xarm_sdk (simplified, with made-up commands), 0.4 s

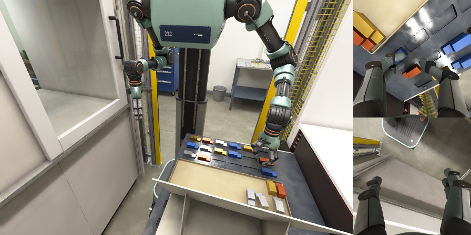R 206 -222 193, 0 0 -100, 85 52 0, 126, tips 0 -75 146, 12 74 147, -12 74 147. L 232 430 76, 0 -1 -100, -64 -77 0, 32, tips 0 25 146, 12 -24 147, -12 -24 147. Base. Camera 888 231 620, -82 -27 -51, -33 94 2
right.set_servo_cartesian([206.0, -221.5, 193.2, 179.9, 0.3, 121.6])
right.set_gripper_position(850)
right.move_thumb(0.0, -74.9, 145.6)
right.move_index(11.5, 73.7, 146.7)
right.move_middle(-11.5, 73.7, 146.7)
left.set_servo_cartesian([232.4, 429.6, 75.8, 179.7, -0.2, -39.8])
left.set_gripper_position(214)
left.move_thumb(0.0, 25.1, 145.7)
left.move_index(11.5, -23.6, 146.5)
left.move_middle(-11.5, -24.0, 146.9)
base.move(0.0, 0.0, 0.0)

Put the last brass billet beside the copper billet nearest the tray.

right.set_servo_cartesian([206.4, -221.7, 193.0, 179.8, 0.3, 121.6])
right.move_index(11.5, 73.6, 146.8)
right.move_middle(-11.5, 73.6, 146.8)
left.set_servo_cartesian([322.0, 458.4, 75.8, 179.9, -0.1, -5.3])
left.set_gripper_position(215)
left.move_thumb(0.0, 24.7, 145.6)
left.move_index(11.5, -23.1, 146.4)
